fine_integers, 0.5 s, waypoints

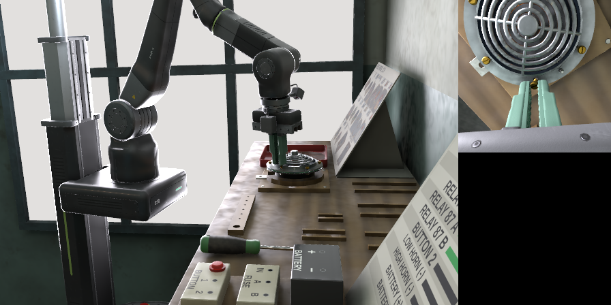R 545 -113 76, 3 8 -100, 96 -29 0, 8. Base. Camera 893 -1253 378, -38 90 -23, 93 38 -4
54491,-11340,7561,-24798,-18462,-1096,760,0,0,0

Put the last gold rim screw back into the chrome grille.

54504,-11374,7154,-24795,-18463,-1089,0,6,-7,-1
